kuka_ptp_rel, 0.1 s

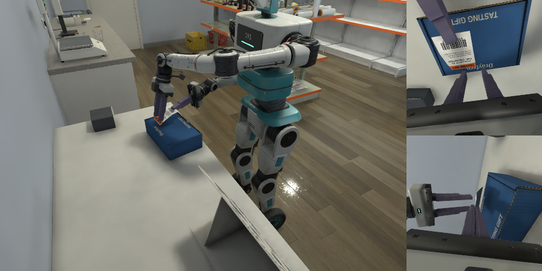R joints -19 13 -20 122 -4 -19 -79, 479 -95 923, 92 35 -17, -17 -2 -99, 0. L joints 88 -4 -99 60 78 -78 76, 571 -45 929, 25 5 -97, -17 99 0, 40. Torso joints 408. Base. Camera 761 954 1522, -31 -75 -58, -92 39 -1

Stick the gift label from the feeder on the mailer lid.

R: PTP_REL {A1 0.23, A2 -0.99, A3 -0.84, A4 -0.24, A5 -0.61, A6 -0.63, A7 -0.24}
L: GRIP(40.3)
